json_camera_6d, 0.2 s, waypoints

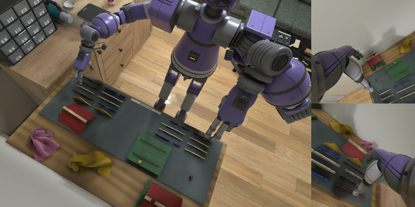R -382 -155 993, -14 51 85, -44 74 -52, 96, tips 15 -12 123, 23 106 124, 6 106 125, -10 40 66. L 184 54 552, -11 46 88, 45 -77 45, 96, tips 15 12 123, 23 -106 124, 6 -106 125, -10 -40 66. Base. Camera 970, 11 -46 -88
{"right": {"position": [-0.382, -0.155, 0.993], "rotation": [0.888, 0.443, -0.121, -0.438, 0.736, -0.515], "gripper": 0.096, "thumb": [0.015, -0.012, 0.123], "index": [0.023, 0.106, 0.124], "middle": [0.006, 0.106, 0.125], "ring": [-0.010, 0.040, 0.066]}, "left": {"position": [0.184, 0.054, 0.552], "rotation": [-0.885, -0.449, 0.127, 0.454, -0.767, 0.453], "gripper": 0.096, "thumb": [0.015, 0.012, 0.123], "index": [0.023, -0.106, 0.124], "middle": [0.006, -0.106, 0.125], "ring": [-0.010, -0.040, 0.066]}, "base": [0.000, 0.000, 0.000]}

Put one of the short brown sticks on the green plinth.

{"right": {"position": [-0.382, -0.155, 0.994], "rotation": [0.888, 0.443, -0.120, -0.437, 0.737, -0.516], "gripper": 0.094, "thumb": [0.015, -0.007, 0.124], "index": [0.023, 0.097, 0.125], "middle": [0.006, 0.101, 0.125], "ring": [-0.010, 0.040, 0.066]}, "left": {"position": [0.185, 0.056, 0.559], "rotation": [-0.885, -0.449, 0.127, 0.454, -0.767, 0.453], "gripper": 0.094, "thumb": [0.015, 0.007, 0.124], "index": [0.023, -0.097, 0.125], "middle": [0.006, -0.101, 0.125], "ring": [-0.010, -0.040, 0.066]}, "base": [0.000, 0.000, 0.000]}
